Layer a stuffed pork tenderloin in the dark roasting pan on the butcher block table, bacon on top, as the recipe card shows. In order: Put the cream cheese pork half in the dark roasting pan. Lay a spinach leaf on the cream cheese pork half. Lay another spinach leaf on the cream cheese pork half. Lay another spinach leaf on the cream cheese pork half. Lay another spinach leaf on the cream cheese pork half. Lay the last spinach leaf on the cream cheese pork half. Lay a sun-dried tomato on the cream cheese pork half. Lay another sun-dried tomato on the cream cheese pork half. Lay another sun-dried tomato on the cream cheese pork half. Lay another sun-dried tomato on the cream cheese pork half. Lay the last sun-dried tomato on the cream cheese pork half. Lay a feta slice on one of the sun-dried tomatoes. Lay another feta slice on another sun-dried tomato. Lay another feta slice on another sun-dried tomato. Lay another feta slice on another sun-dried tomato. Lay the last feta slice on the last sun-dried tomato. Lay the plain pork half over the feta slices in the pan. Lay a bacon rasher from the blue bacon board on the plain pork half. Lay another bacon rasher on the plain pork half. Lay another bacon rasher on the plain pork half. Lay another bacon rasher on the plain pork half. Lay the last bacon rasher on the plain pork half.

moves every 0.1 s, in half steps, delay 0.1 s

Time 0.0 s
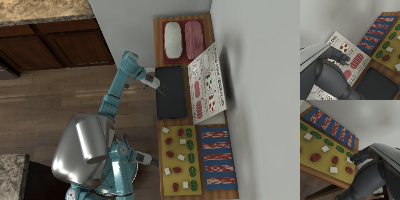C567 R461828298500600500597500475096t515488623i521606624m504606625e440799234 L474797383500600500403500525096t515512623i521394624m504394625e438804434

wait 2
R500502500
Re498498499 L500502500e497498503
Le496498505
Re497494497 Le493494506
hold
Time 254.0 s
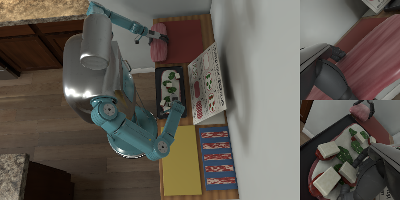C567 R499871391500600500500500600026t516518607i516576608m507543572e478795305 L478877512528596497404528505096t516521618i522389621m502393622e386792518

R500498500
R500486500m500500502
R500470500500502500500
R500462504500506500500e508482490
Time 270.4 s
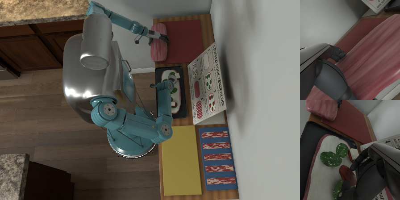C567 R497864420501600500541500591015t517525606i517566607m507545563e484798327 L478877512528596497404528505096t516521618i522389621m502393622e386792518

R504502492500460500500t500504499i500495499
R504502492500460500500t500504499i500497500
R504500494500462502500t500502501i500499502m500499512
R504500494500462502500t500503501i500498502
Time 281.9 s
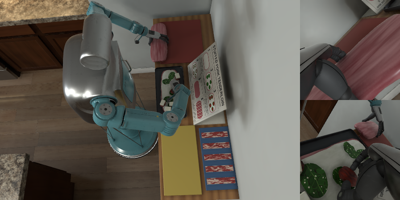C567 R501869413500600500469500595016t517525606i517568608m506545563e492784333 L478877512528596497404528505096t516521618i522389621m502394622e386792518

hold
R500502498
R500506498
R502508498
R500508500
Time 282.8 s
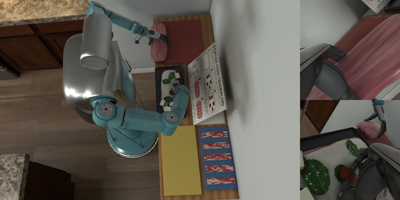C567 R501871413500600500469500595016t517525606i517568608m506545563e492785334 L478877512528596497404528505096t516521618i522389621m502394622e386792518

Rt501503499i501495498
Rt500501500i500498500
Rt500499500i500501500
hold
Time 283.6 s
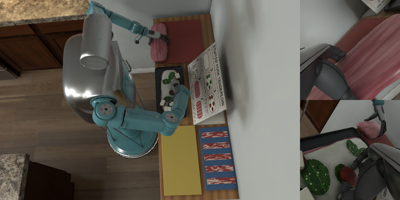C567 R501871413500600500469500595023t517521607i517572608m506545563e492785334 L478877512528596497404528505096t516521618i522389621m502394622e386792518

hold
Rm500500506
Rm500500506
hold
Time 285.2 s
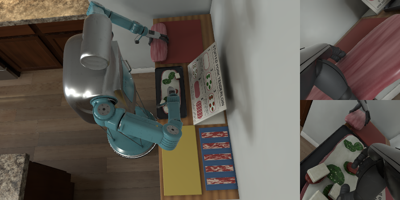C567 R494861394499600500508500600026t516518607i516575608m506544574e490776309 L478877512528596497404528505096t516521618i522389621m502394622e385792518

R481500440500538500500e439544417
R483500446500534500500e443534433
R485500456500530498500e451524449
R490500472500530498500e460524467
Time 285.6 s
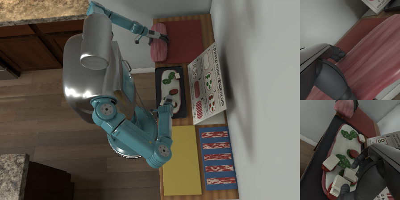C567 R490861383500600500533500595026t516518607i516575608m506544574e478783294 L478877512528596497404528505096t516521618i522389621m502394622e386792518

R496502490500534500500
R498502498500546500500
R500500500500560500500
R500498500500568500500
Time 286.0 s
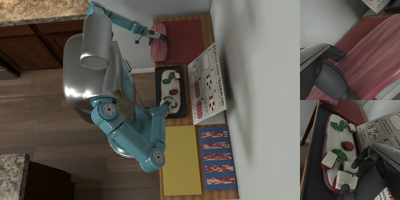C567 R490861381500600500562500578026t516518607i516575608m506544574e470792292 L478877512528596497404528505096t516521618i522389621m502394622e386792518

R500500500500572500500e478556528
R500500500500572500500
R500500502500572498500
R498500502498570498500
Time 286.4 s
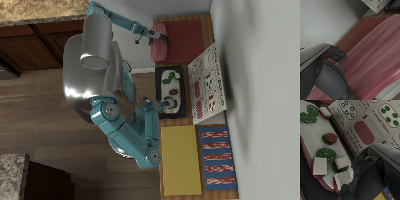C567 R490861381500600501591500542026t516518607i516575608m506544574e467800296 L478877512528596497404528505096t516521618i522389621m502394622e385792518

R498500502498570500500e487548560
R498502502498560500500
R498502502498544500500
R498510500498524500500
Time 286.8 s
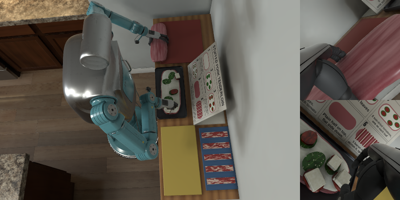C567 R490861382500600500600500493026t516518607i516575608m506544574e463812309 L478877512528596497404528505096t516521618i522389621m502394622e386792518

R498520500
R500520500500502500500
R500514500
R500508500
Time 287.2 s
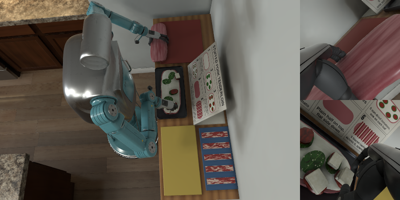C567 R490864382500600500599500489026t516518607i516575608m506544574e461813311 L478877512528596497404528505096t516521618i522389621m502394622e386792518

hold
hold
R500504500500504500500
R502508500500506500500
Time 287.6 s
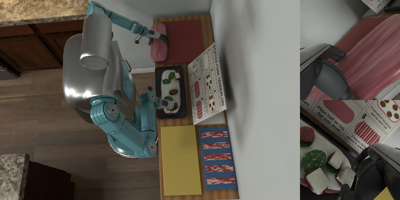C567 R490865382500600500599500488026t516518607i516575608m506544574e461814311 L478877512528596497404528505096t516521618i522389621m502394622e386792518

R502508500
R500506500500502500500
hold
hold
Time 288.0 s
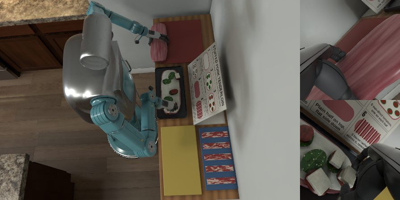C567 R490867382500600500599500486026t516518607i516575608m506544574e461814312 L478877512528596497404528505096t516521618i522389621m502394622e386792518

hold
Rt501505500i501495500
hold
Ri501495500
Ri500495500
Rt499498499i500498499
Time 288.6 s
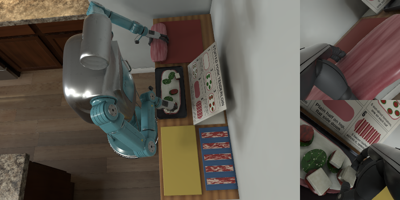C567 R490867382500600500599500486020t517522607i517570608m506544574e461814312 L478877512528596497404528505096t516521618i522389621m502394622e386792518

Rt499501499i500497498m500500498
Rt500504499i501496498m500500497
Rm500500497
Rt501506499i501494499m500500497
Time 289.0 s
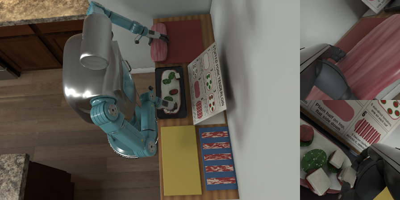C567 R490867382500600500599500486019t517522606i517569607m506544571e461814312 L478877512528596497404528505096t516521618i522389621m502394622e386792518

Rm500500497
Rm500500497
Rm500500497
R500496500
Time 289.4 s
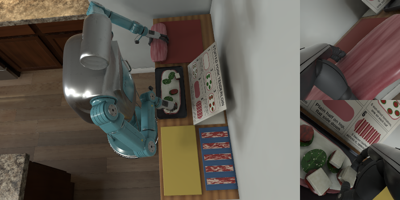C567 R490867382500600500599500486019t517523607i517569608m506544568e461814312 L478877512528596497404528505096t516521618i522389621m502394622e386792518

R502488502m500500497
R506484512500496500500e516494508
R510484528500490500500
R515490546500484500500m500501498
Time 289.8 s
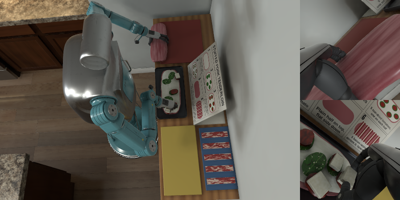C567 R491864384500600500599500488019t517523607i517569608m506544565e462814312 L478877512528596497404528505096t516521618i522389621m502394622e386792518

R521496562500478500500
R525498574500474500500
R529498584500470500500e533490557
R529498582502470500500e533486555
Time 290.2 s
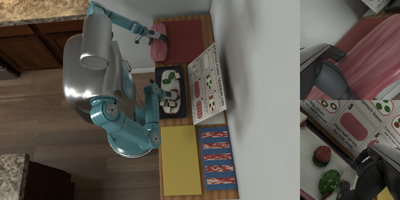C567 R497863400500600499600500508019t517523607i517569608m506545563e469813324 L478877512528596497404528505096t516521618i522389621m502394622e386792518

R527498574502474500500
R519508554502480500500
R510522530
R504528510
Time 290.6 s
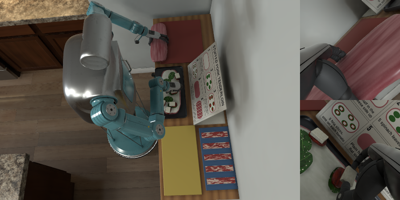C567 R501864412500600500598500522019t517523607i517569608m506545563e472811332 L478877512528596497404528505096t516521618i522389621m502394622e385792518

R500522502
R500512500
hold
R500502498
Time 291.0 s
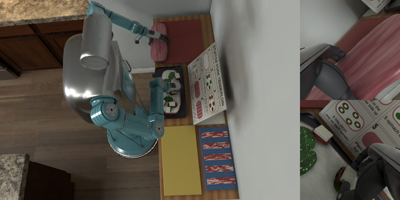C567 R501868412500600500598500522019t517523607i517569608m506545563e471812333 L478877512528596497404528505096t516521618i522389621m502394622e386792518

hold
hold
Rt500503499i500496499
Rt500501500i500499500
Rt500499500i500501500
